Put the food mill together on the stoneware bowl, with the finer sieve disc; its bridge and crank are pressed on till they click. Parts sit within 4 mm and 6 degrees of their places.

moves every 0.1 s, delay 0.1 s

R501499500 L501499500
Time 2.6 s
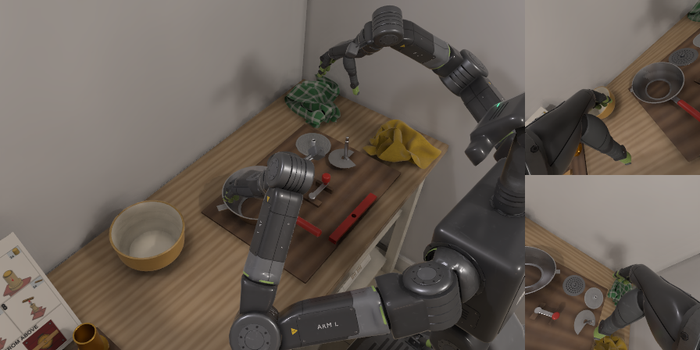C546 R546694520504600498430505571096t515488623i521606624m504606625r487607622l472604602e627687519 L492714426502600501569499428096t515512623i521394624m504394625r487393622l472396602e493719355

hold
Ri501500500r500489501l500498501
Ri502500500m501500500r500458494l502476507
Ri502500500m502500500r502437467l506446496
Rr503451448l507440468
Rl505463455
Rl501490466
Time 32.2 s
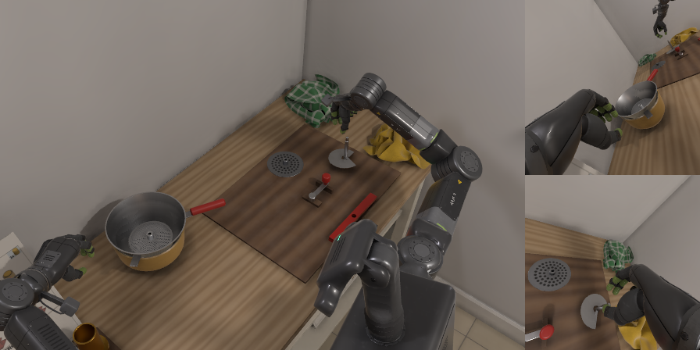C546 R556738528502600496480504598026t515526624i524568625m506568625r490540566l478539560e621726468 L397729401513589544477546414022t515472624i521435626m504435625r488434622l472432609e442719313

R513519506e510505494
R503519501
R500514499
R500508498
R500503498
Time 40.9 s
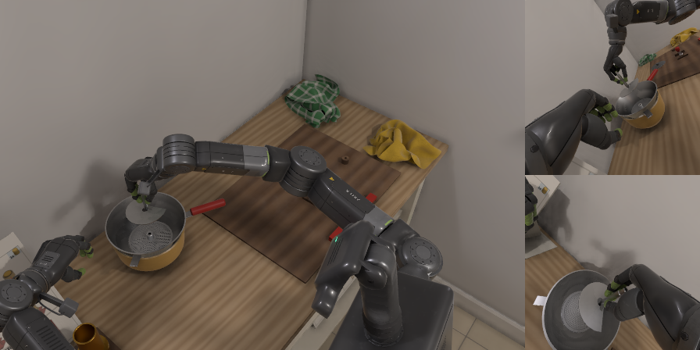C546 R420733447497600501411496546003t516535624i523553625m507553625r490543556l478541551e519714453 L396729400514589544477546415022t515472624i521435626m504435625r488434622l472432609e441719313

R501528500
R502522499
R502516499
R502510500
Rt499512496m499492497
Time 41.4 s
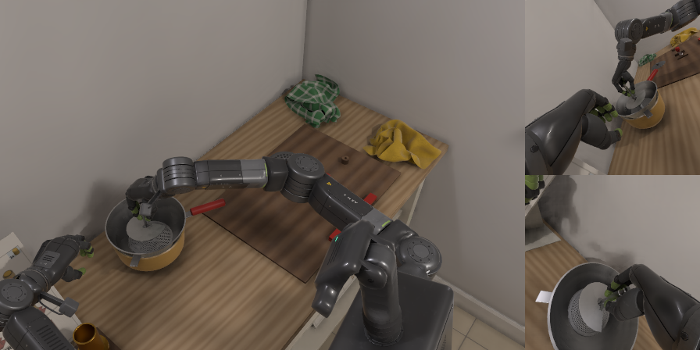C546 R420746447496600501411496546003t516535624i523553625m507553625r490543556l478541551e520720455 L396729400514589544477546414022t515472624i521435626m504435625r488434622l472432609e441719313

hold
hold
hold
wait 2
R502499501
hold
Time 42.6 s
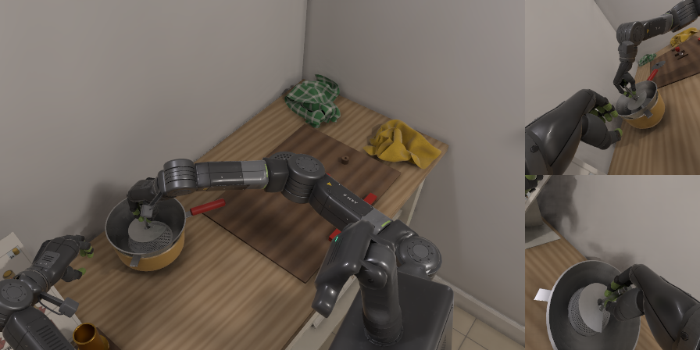C546 R420747447496600501412496546003t515535624i523554625m506553626r490543556l478541551e521721456 L396729400514589544477546414022t515472624i521435626m504435625r488434622l472432609e441719313

R501503499
R501504499
R501504499
R502504499
R502504500
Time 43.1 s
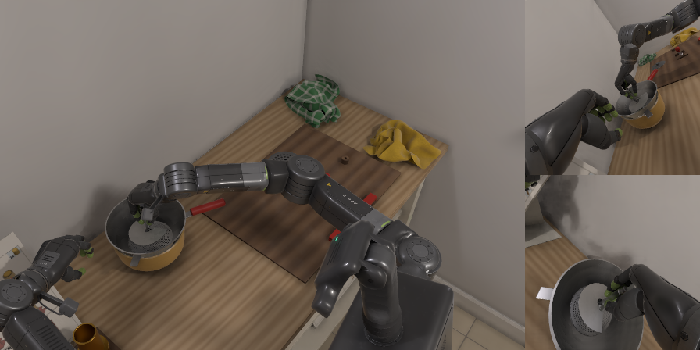C546 R420749447496600501412496546003t515535624i523554625m506553626r490543556l478541551e521722456 L396729400514589544477546414022t515472624i521435626m504435625r488434622l472432609e441719313

R502504500
R502504500
R501498500
hold
hold
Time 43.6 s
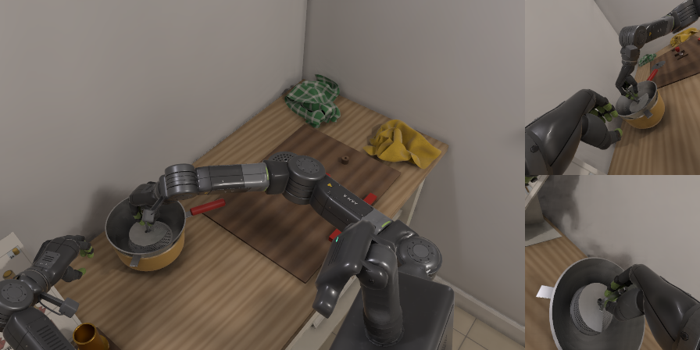C546 R420750447496600501412496546003t515536624i523554625m506553626r490543556l478541551e521722456 L396729400514589544477546414022t515472624i521435626m504435625r488434622l472432609e441719313

hold
hold
hold
R502495500
R502491500
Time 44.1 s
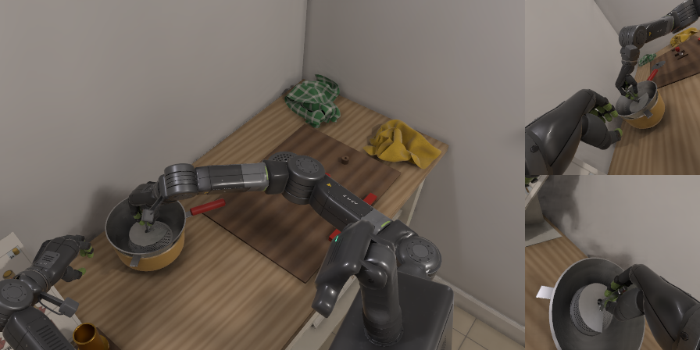C546 R420750447496600501412496546003t515536624i523554625m506553626r490543556l478541551e521722456 L396729400514589544477546414022t515472624i521435626m504435625r488434622l472432609e441719313

R502491499
R501495499
hold
hold
hold
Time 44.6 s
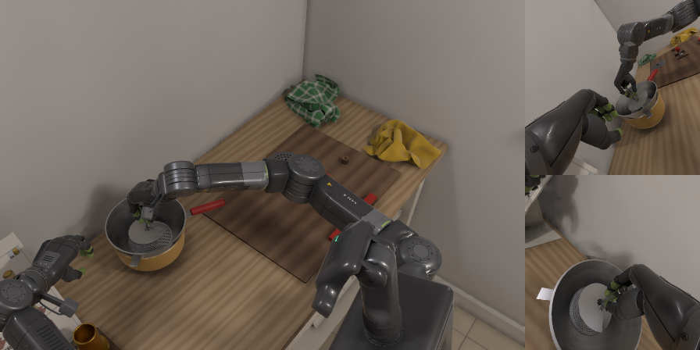C546 R420748447496600501412496546003t515536624i523554625m506553626r490543556l478541551e521721456 L396729400514589544477546414022t515472624i521435626m504435625r488434622l472432609e441719313

R501500500
R500502500
R499504501t498511496m499492495
R499504500
R500504500
R501504499
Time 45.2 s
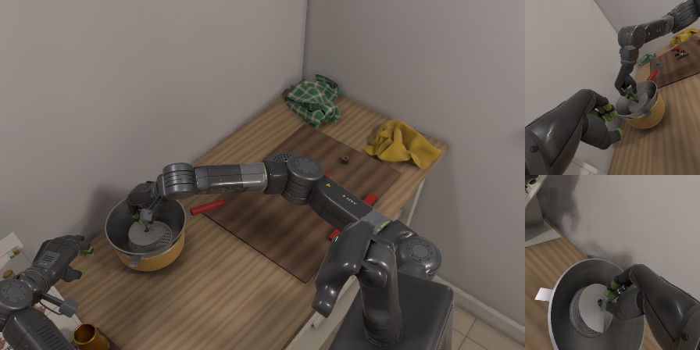C546 R419750447496600501412496546002t514536624i523554625m505552625r490543556l478541551e520722456 L396729400514589544477546414022t515472624i521435626m504435625r488434622l472432609e441719313

R502504499
R502504500
R501504500
R501504500
R502504500i499495498m500493497
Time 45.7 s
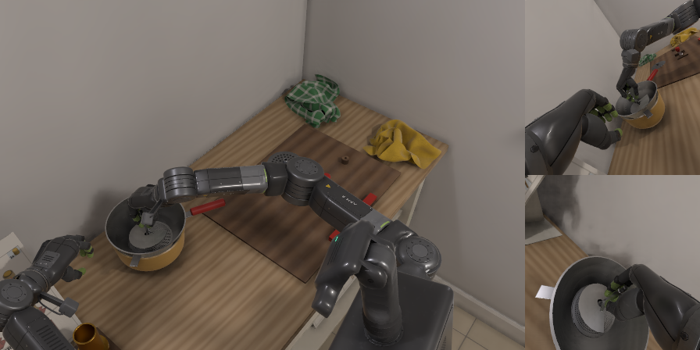C546 R419753447496600501412496546002t514536623i523554625m505552625r490543556l478541551e521724456 L396729400514589544477546414022t515472624i521435626m504435625r488434622l472432609e441719313

R502505500
R502504500
hold
R501499500
hold
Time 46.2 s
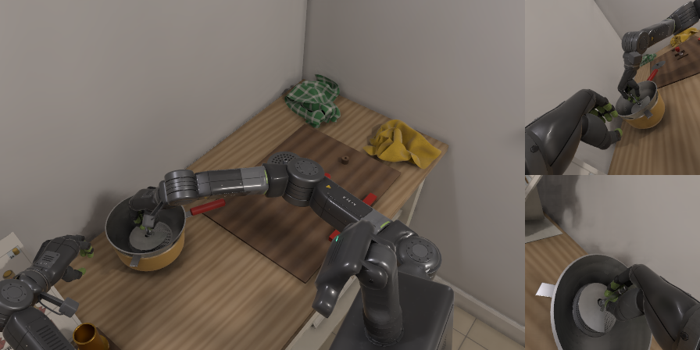C546 R420755447496600501412495546002t514536623i524553625m505552625r490543556l478541551e521725456 L396729400513589544477546415022t515472624i521435626m504435625r488434622l472432609e441719313

hold
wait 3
Rt500506498i499497499m500496498
Rt500501500i500499500m500499500
Rt500499500i500501500m500501500
Rt500499500i500502500m500502500
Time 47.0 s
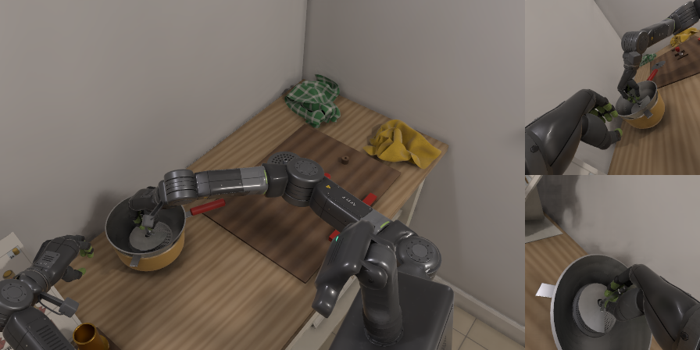C546 R420754447496600501412496546004t514535624i524554626m505553626r490543556l478541551e521724456 L396729400514589544477546415022t515472624i521435626m504435625r488434622l472432609e441719313

Rt500498500i500503500m500503500
Rt500498500i500503500m500503500
Rt500492500i500510500m500512500r500498502l500499502
Rt501487500i500515500m500516500r500499504l500498505
Ri500513500m501514500r500497505l500499504
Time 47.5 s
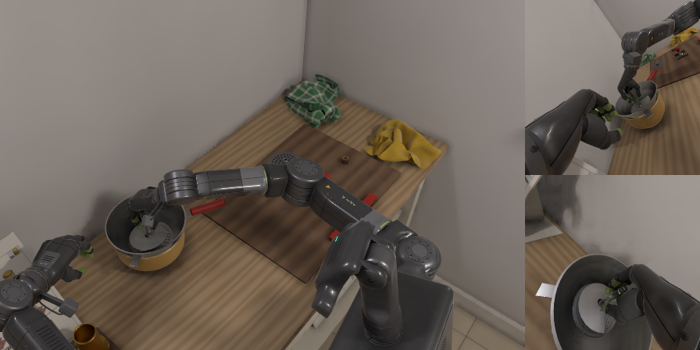C546 R420755447496600501412496546024t514526624i524565626m505565625r490541558l478540553e521725456 L396729400514589544477546414022t515472624i521435626m504435625r488434622l472432609e441719313

Rr500499506
Rt500499501l500500502
Ri500501500r500501503
Rt500501500r500500502
Rr500500502l501500502
R501492500
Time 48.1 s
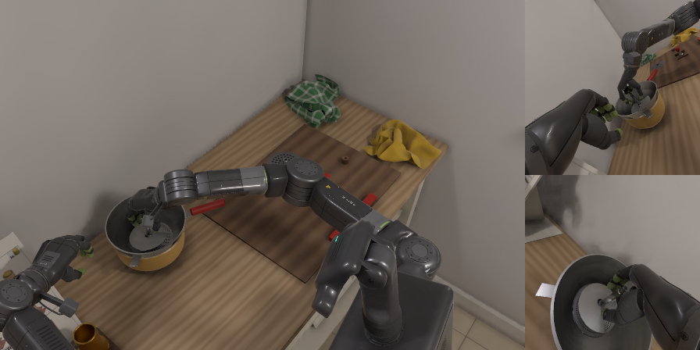C546 R420755447496600501412496546037t515521625i524573626m506572625r490540565l478540557e521724456 L396729400514589544477546415022t515472624i521435626m504435625r488434622l472432609e441719313

R501478501
R502462501l500500501
R503450501500501500500
R511452502l500499501
R528465504500502499500
